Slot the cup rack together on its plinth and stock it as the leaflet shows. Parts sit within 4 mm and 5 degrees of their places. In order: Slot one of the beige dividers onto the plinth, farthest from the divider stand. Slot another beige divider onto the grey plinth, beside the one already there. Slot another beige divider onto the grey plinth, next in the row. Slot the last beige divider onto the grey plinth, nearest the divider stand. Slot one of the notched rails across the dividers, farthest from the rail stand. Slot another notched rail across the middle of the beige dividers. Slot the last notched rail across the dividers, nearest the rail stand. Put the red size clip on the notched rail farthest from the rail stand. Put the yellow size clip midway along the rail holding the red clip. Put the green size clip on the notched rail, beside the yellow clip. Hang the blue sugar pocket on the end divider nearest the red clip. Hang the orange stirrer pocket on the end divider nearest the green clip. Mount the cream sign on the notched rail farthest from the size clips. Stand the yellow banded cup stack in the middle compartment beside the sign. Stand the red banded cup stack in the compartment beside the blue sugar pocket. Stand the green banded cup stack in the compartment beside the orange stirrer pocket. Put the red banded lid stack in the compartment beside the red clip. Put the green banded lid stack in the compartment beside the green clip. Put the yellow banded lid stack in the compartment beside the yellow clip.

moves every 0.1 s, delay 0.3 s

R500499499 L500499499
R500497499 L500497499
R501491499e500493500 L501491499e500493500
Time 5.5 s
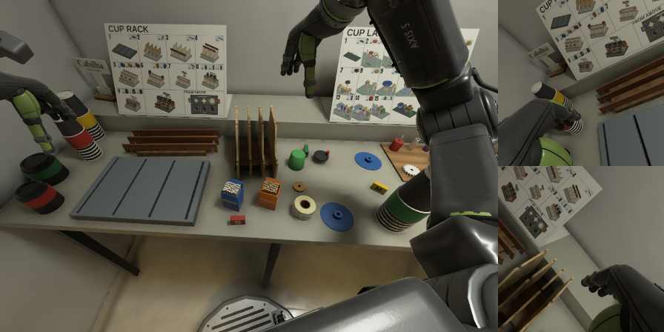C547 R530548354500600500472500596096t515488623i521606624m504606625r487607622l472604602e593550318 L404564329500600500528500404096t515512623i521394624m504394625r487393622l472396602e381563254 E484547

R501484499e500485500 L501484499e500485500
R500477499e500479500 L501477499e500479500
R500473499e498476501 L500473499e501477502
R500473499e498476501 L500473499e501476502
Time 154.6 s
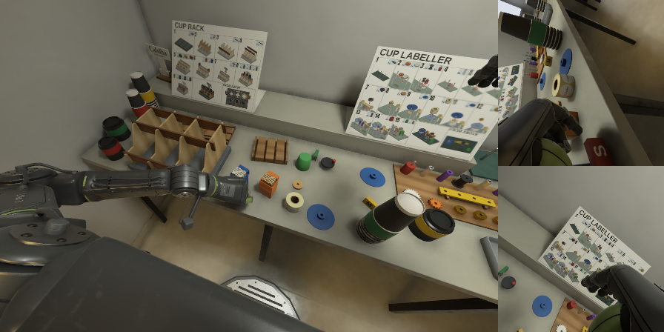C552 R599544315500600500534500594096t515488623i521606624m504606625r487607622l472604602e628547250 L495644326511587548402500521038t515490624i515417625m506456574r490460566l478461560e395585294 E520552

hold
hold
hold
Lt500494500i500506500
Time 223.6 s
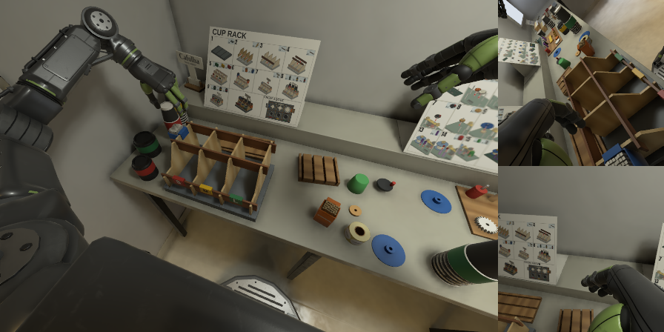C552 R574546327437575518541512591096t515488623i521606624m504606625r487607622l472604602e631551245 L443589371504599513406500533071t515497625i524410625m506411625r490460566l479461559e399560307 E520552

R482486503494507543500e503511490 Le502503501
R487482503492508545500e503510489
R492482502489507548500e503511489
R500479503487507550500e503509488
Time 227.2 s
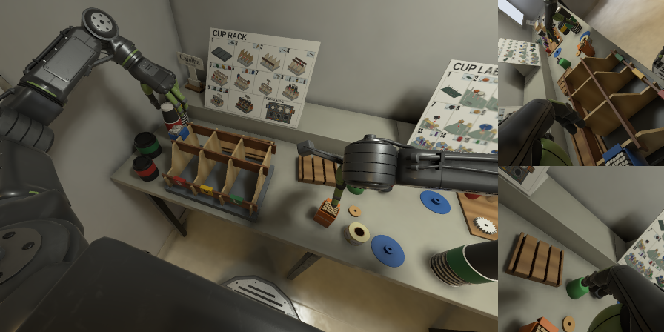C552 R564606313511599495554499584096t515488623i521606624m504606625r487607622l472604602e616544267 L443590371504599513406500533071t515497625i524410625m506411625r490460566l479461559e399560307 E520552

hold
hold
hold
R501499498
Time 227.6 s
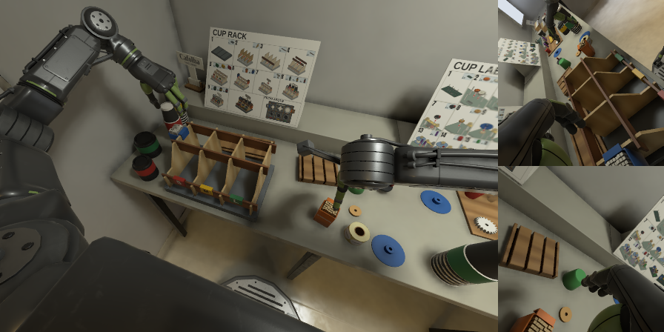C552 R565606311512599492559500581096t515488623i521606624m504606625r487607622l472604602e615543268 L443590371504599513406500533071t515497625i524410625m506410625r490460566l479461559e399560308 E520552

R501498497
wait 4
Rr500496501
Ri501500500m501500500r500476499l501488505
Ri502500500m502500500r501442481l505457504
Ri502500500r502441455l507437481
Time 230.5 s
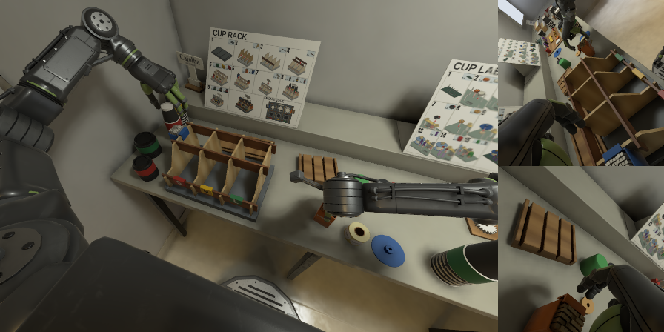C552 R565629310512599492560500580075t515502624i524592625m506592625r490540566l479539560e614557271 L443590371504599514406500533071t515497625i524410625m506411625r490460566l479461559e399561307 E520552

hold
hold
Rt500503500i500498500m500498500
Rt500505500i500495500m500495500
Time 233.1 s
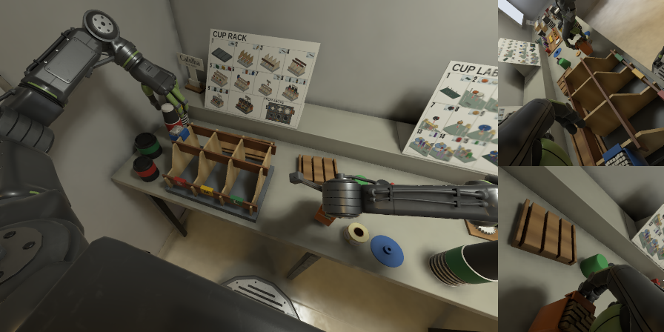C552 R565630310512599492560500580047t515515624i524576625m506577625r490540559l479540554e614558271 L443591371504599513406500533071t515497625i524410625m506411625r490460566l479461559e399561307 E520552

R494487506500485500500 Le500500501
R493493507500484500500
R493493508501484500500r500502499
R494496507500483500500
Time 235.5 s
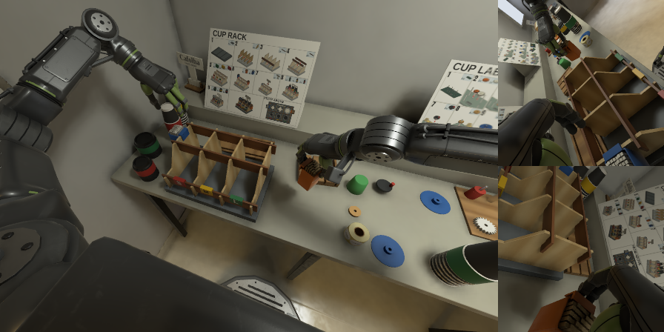C552 R548608331511599510434500575047t515515624i524576625m506577625r490543555l478542551e618539264 L443590371504599514406500533071t515497625i524410625m506410625r490460566l479461559e399560307 E520552

R494496506501484500500
R493496506501484500500
R491498507500486500500
R487497508500489500500
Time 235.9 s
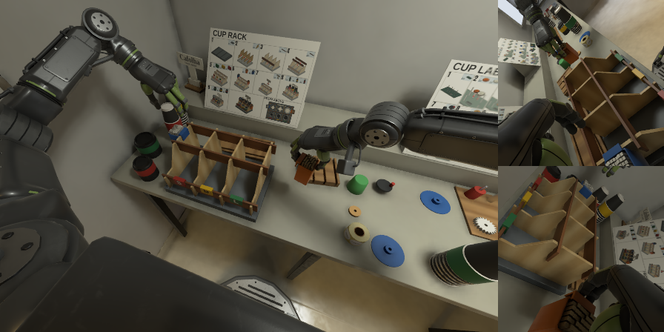C552 R545608334508599513417499556047t515515624i524576625m506577625r490543555l478542551e616540266 L443591371504599513406500533071t515497625i524410625m506410625r490460566l479461559e399561307 E520552

R483498508500492500500
R481500508500495500500
R480501507501497500500
R479500507501499500500
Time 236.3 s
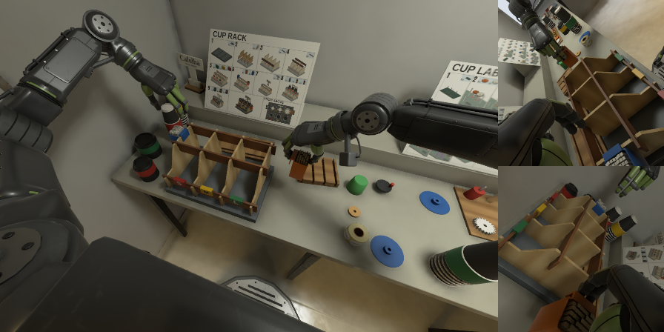C552 R540607338505599514408499540047t515515624i524576625m506577625r490543555l478542551e613544271 L443591371504599513406500533071t515497625i524410625m506410625r490460566l479461559e398560307 E520552

R480500507e481498514
R481501506
R484500505
R489498503
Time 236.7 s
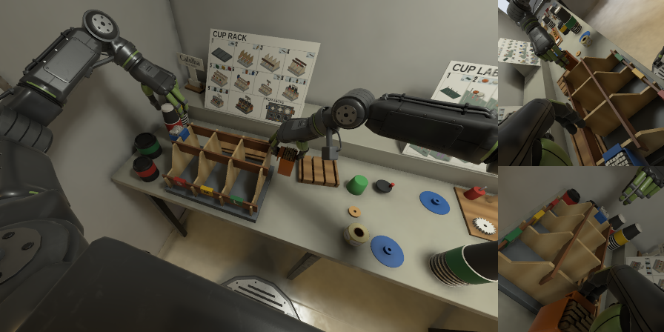C552 R532608341505599515407499537047t515515624i524576625m506577625r490543555l478542551e607546277 L443591371504599513406500533071t515497625i524410625m506410625r490460566l479461559e399560307 E520552

R495499500
R499499499
hold
hold
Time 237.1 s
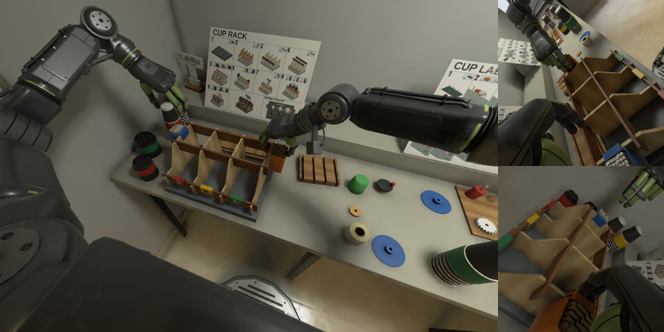C552 R525607344505599515407499537047t515515624i524576625m506577625r490543555l478542551e601544281 L443590371505599514406500533071t515497625i524410625m506411625r490460566l479461559e399560307 E520552

R498499498
R495500499
R495502499499500499500m500490498
R497503499
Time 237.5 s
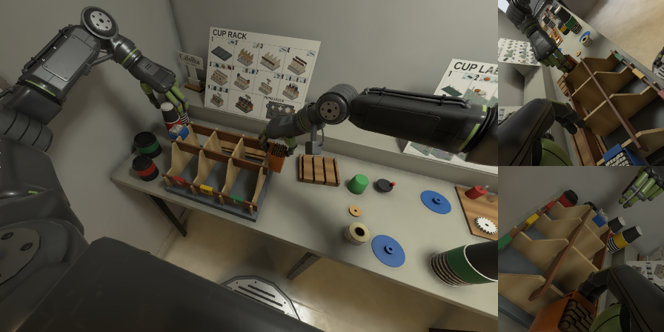C552 R524607344505599515407499537047t515515624i524576625m506577625r490543555l478542551e600544281 L443590371504599514406500533071t515497625i524410625m506411625r490460566l479461559e399560307 E520552

R499504499
R500505499
R501506498
R501506498
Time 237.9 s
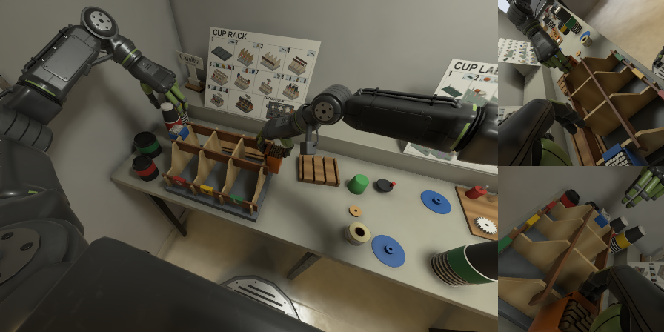C552 R522609344506599514407500537047t515515624i524576625m506577625r490543555l478542551e599545282 L443590371504599513406500533071t515497625i524410625m506411625r490460566l479461559e399560307 E520552

R500505498
R500505498
R501505498
R501504498
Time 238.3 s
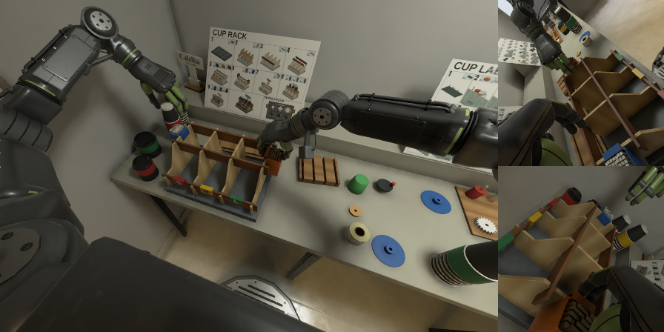C552 R522612344506599514407500537047t515515624i524576625m506577625r490543555l478542551e598546282 L443590371504599513406500533071t515497625i524410625m506410625r490460566l479461559e399560307 E520552

R501502498
hold
hold
hold
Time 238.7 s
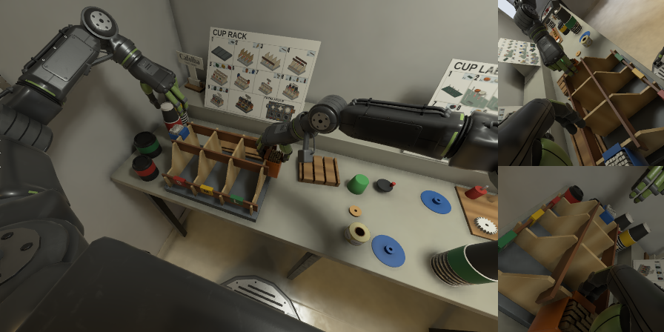C552 R522614344506599514407500537047t515515624i524576625m506577625r490543555l478542551e598548282 L443590371504599513406500533071t515497625i524410625m506410625r490460566l479461559e399560307 E520552

R501498500
hold
hold
hold
R501499499t501512499i499494500m500494499
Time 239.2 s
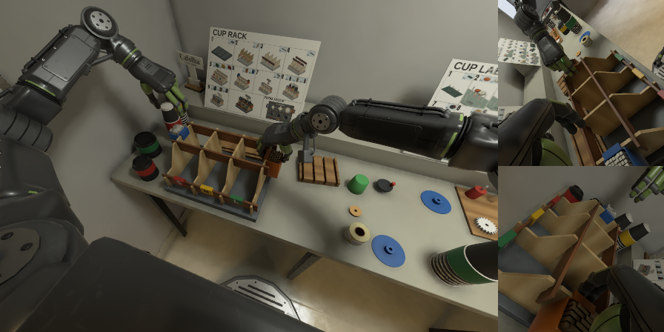C552 R523614344506599514407500537047t515515624i524576625m506577625r490543555l478542551e598548282 L443590371504599513406500533071t515497625i524410625m506410625r490460566l479461559e399560307 E520552

Rt499500500i500499500m500499500
Rt500498500i500502500m500502500
Rt500496500i500504500m500504500
Rt500491500i500511500m500511500r500499502l500499501
Rt500489500i500512500m500512500r500498506l501497503
Rt500493500i500508500m500508500r500499504l501498505
Rt501498500r500497504l501499503
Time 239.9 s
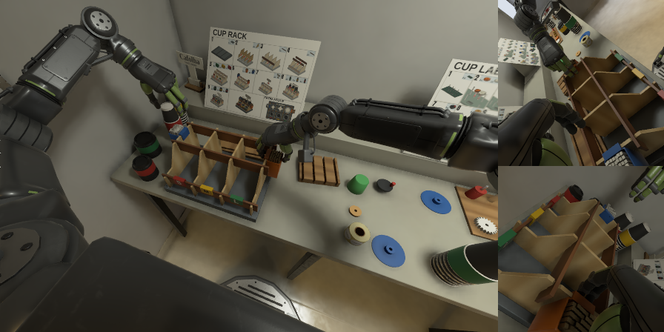C552 R523614344506599514407500537053t515512625i524580626m506580626r490543556l478542551e598548282 L443590371504599513406500533071t515497625i524410625m506410625r490460566l479461559e399560307 E520552

Rr500499505l500500502
Rl500500502
hold
Rr500500502l500500502
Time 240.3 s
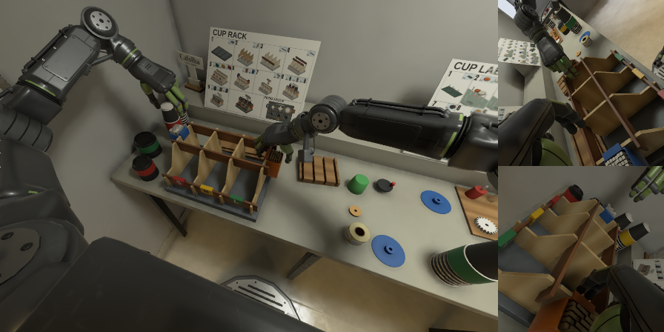C552 R523614344506599514407500537072t515503625i524590626m506590626r490540561l479539555e598548282 L443590371504599513406500533071t515497625i524410625m506411625r490460566l479461559e399560307 E520552

Rl500500502
R500497499e498496501
R501494499l501500502
R501488499
R501483499l500500501
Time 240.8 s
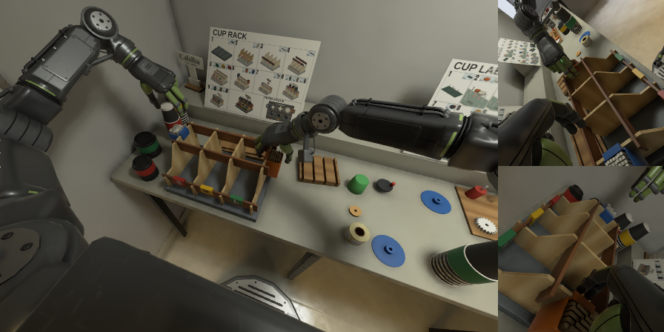C552 R523614344506599514407500537071t515504625i524590626m506590626r490540566l478539558e598548282 L443590371504599513406500533071t515497625i524410625m506410625r490460566l479461559e399560307 E520552

R501476499
R501471498
R501469498
R501469499e499484498
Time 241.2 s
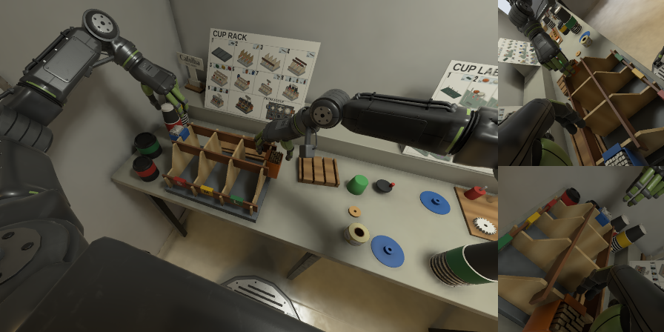C552 R523610345506599514407500537071t515504625i524590626m506590626r491540566l479539560e598546282 L443591370504599513406500533071t515497625i524410625m506410625r490460566l479461559e399560307 E520552

R500471499
R500474500
R500481500
R500487499
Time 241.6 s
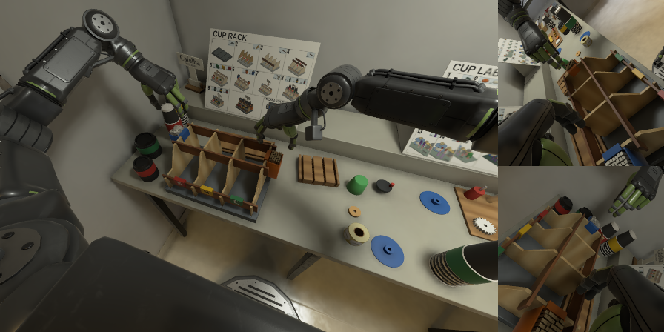C552 R523597345506599514407500537071t515504625i524590626m506590626r491540566l478539560e599541281 L443591371504599513406500533071t515497625i524410625m506410625r490460566l479461559e399561307 E520552

R500493498
hold
hold
hold
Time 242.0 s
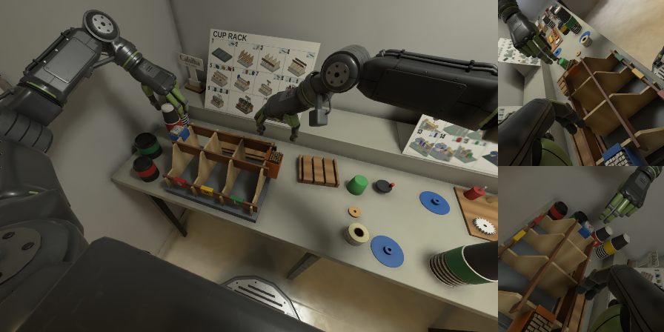C552 R523590345506599514407500537071t515504625i524590626m506590626r491540566l478539560e599537280 L443591371504599513406500533071t515497625i524410625m506410625r490460566l479461559e399560307 E520552

B501501497
B504504487
B508509472
B513514457
B517517445
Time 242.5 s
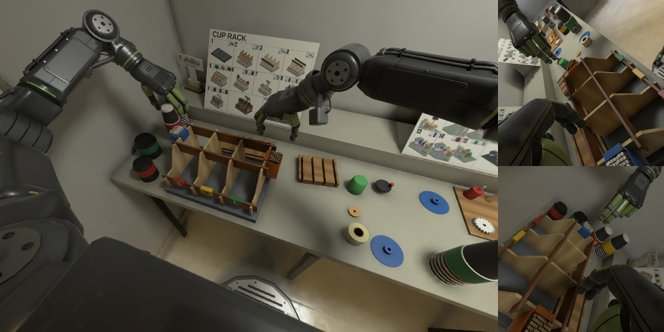C552 R522590345506599514407500537071t515504625i524590626m506590626r491540566l478539560e598537281 L443591371504599514406500533071t515497625i524410625m506411625r490460566l479461559e398560307 E520552

B521520436
B522522430
B523523427
B523522427
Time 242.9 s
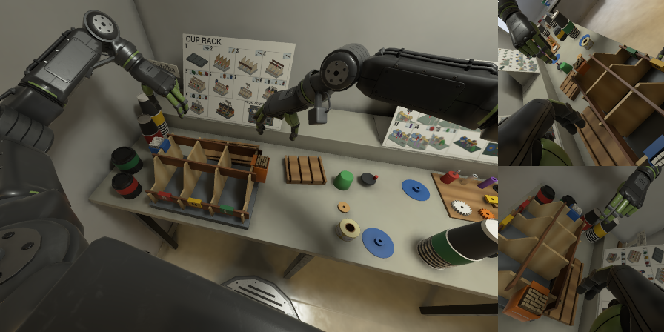C552 R522590345506599514407501537071t515504625i524590626m506590626r491540566l478539560e598537282 L443591371505599514406500533071t515497625i524410625m506411625r490460566l479461559e399561308 E520552

B522521430
B520520435
B517517444
B514514457
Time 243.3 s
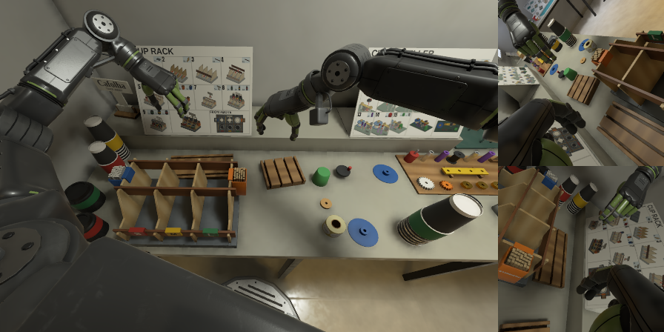C552 R523590345506599514407500537071t515504625i524590626m506590626r491540566l478539560e598537281 L443591371505599513406500533071t515497625i524410625m506410625r490460566l479461559e398560303 E520552

B509509471
B504505486
hold
hold
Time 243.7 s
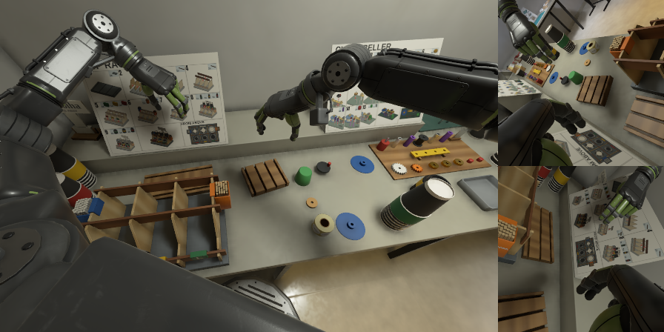C552 R523590344506599514407500537071t515504625i524590626m506590626r491540566l478539560e599537280 L443591370504599513406500533071t515497625i524410625m506410625r490460566l479461559e398560304 E520552

hold
hold
R500500501
hold
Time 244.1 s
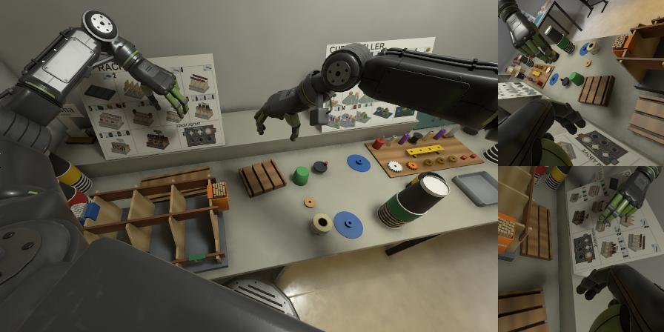C552 R523590344506599514407500537071t515504625i524590626m506590626r491540566l478539560e599536280 L443591370504599514406500533071t515497625i524410625m506410625r490460566l479461559e398560307 E520552

hold
hold
hold
hold
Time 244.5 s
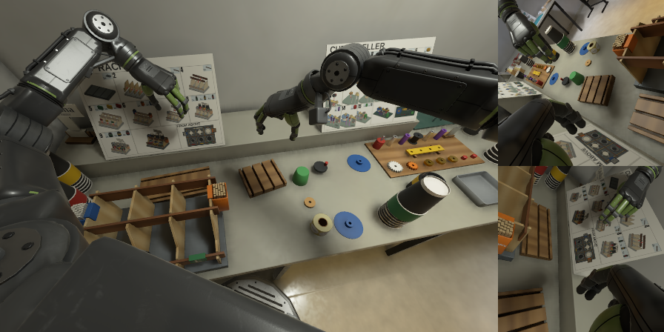C552 R522590345506599514407500537071t515504625i524590626m506590626r491540566l478539560e598537280 L443591371504599513406500533071t515497625i524410625m506410625r490460566l479461559e399560307 E520552

E512497
E538489
E571479
E598472
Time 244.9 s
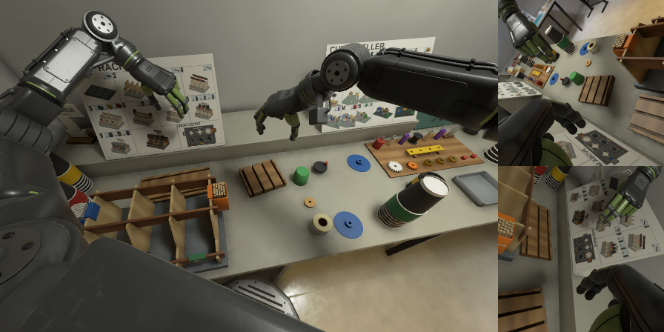C552 R523590345506599514407500537071t515504625i524590626m506590626r491540566l478539560e599537280 L443591371504599513406500533071t515497625i524410625m506411625r490460566l479461559e399560307 E520552

E609469
E600472
E571480
hold
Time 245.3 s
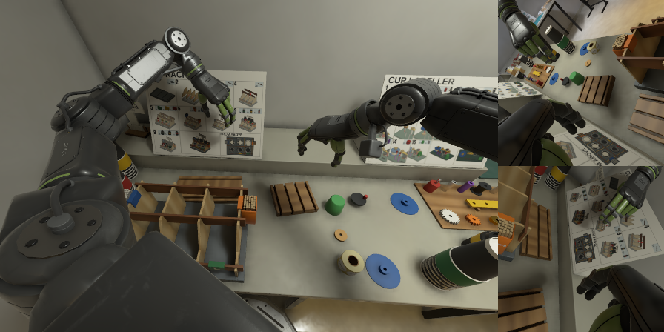C548 R549592337509599512418500558071t515504625i524590626m506590626r491540566l478539560e608538256 L478592380508599512416500554071t515497625i524410625m506411625r490460566l479461559e420562329 E534548

hold
hold
hold
hold
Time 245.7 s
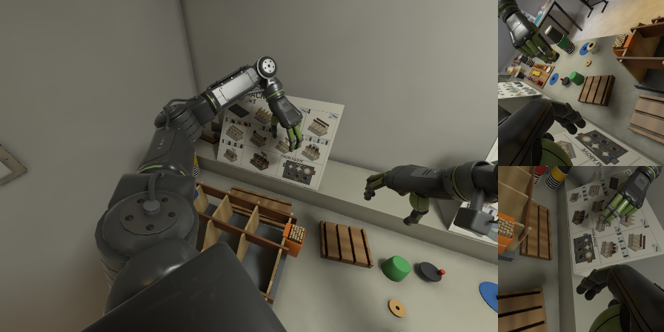C542 R584594313513599508444500583071t515504625i524590626m506590626r491540566l478539560e611540217 L533595379511599509440500580071t515497625i524410625m506410625r490460566l479461559e461564351 E554542

hold
Li500501500m500501500
R501499496500501500500 L498498499500499500500t500489500i500512500m500512500
R502498492500502500500 L496497500500498500500
R504497486500503499500 L492496501501495500500t500490500i500512500m500512500
R507496480500505499500 L488495503501493499500t500490500i500511500m500511500
R509495473500507499500 L483495505501491499500t499491500i500505500m500505500
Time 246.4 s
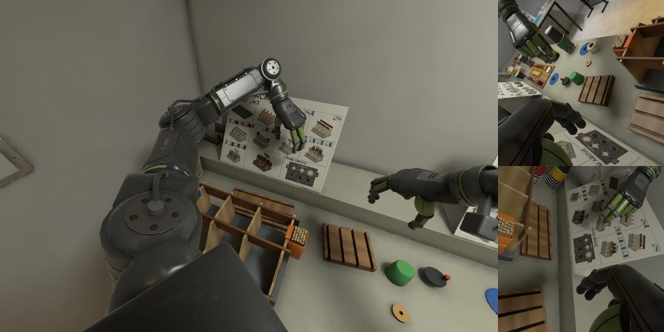C542 R585594312513599508445500584071t515504625i524590626m506590626r491540566l478539560e611540216 L534595379511599508441500581066t515495625i524413625m506413626r490460566l479461559e462564352 E555542

R511494468500508498500 L480494506501488499500t499491500i500505500m500505500
R514493463501510498500e504485465 L477493508501486499500t500497499i499504499m500504499
R517494458500511498500 L474492510501485499500t500497500i500502500m500502500
R518494457500511498500 L474491510501484499500t501494499i500503500m500503499r500500499
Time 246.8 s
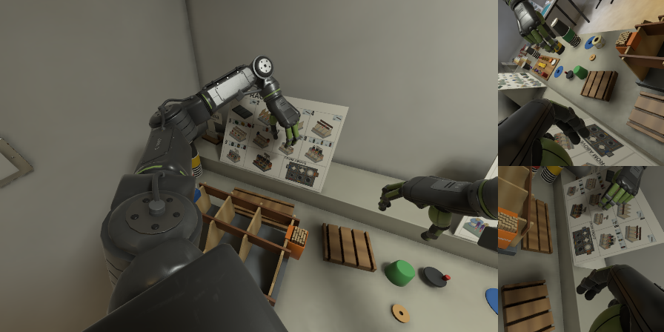C542 R588593304514599507451501587071t515504625i524590626m506590626r491540566l478539560e613538208 L529593381511599511433500574038t515481625i524428625m506428626r490460566l479461559e456563350 E555542

R519494458500511498500 L475491510502484498500t500501500i500499500m500499500r500500501
R518494458500512498500e498493459 L475492510502484498500t500501500r500500501
R518493457499512498500 L475492510501485499500t500502500i500499500
R518493457499511498500 L475492510501485499500
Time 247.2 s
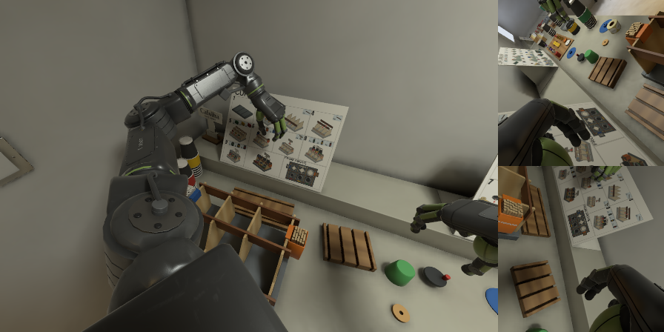C542 R596590288519598505465502594071t515504625i524590626m506590626r491540566l478539560e615532191 L519590385510599514418500558029t515475624i524431625m506431625r490460566l479461559e444560347 E555542

R519494457500511498500 L475493510501484499500
R518494457500511498500e490502459 L474492510501484499500r500500499
R518493458499512498500 L474492510502484499500
R519493458499512497500 L475493511502484499500
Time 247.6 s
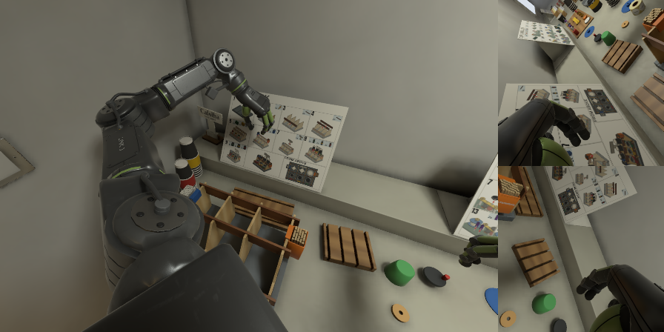C542 R604588270522598502482502598071t515504625i524590626m506590626r491540566l478539560e614531172 L509588391508598518407501537030t515476624i524431625m506430625r490460567l479461559e434556341 E555542

R519493457500511497500 L475495511501484499500
R518494457500511498500 L476495512501485499500
R517495458499511498500 L476495512502485500500e488496489
R517495458499512498500 L477495513502484500500
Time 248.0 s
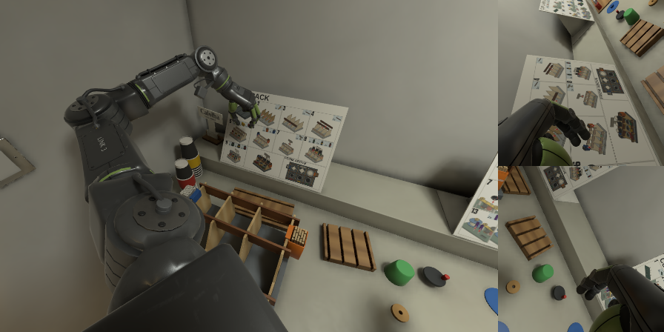C542 R612586253525597498500502600071t515504625i524590626m506590626r491540566l478539560e610534154 L498585396505597522401502514030t515476624i524431625m506430625r490460566l479461559e426551335 E555542

R518494457500512498500 L478495514502484499500
R518494457500511498500 L478497515502484500500
R518493458499511498500 L478496516502484500500
R518493458499512498500 L479496516502484500500
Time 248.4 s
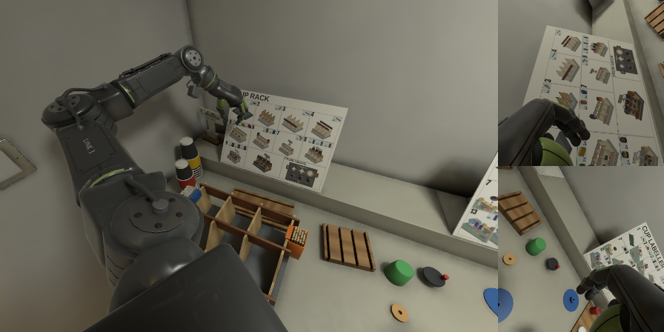C542 R619584237528596494514502599071t515504625i524590626m506590626r491540566l478539560e603542139 L488584401501597524400502494030t515476624i524431625m506430625r490460566l479461559e421550331 E555542

R518494459500512498500 L479497517502484500500
R516495462500510497500 L480498517501485501500
R514497466499509498500e485520488 L480499517501485501500
R511498472499508499500 L480499518502484501500e501497500
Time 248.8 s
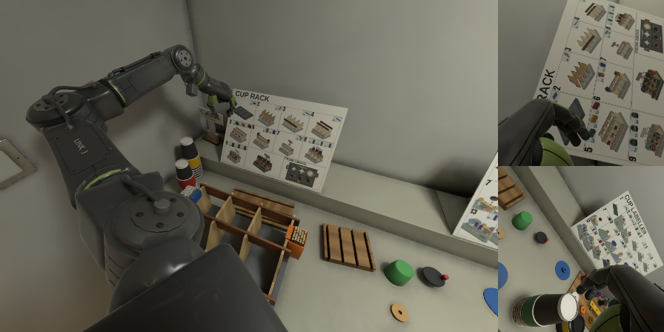C542 R628582217529595489533501594071t515504625i524590626m506590626r491540566l478539560e594552127 L477583409495596526406504467030t515476624i524431625m506430625r490460566l479461559e419548328 E555542

R509498478500506499500 L480499518502484501500
R507497486500504499500 L481499518502484501500
R504499491 L483501519502484500500
R502499496499501500500 L485501520502486500500
